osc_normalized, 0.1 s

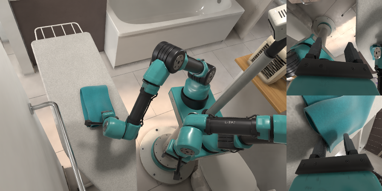R 621 -21 927, 5 -64 -76, 5 -76 65, 51. L 386 267 1075, 0 0 -100, 80 -61 0, 66. Camera 737 456 1939, -28 -48 -83, -96 22 19

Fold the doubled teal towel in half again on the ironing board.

[0.003, 0.009, 0.007, -0.079, -0.005, 0.000, -0.07, 0.000, 0.000, 0.000, 0.000, 0.000, 0.000, -0.41]
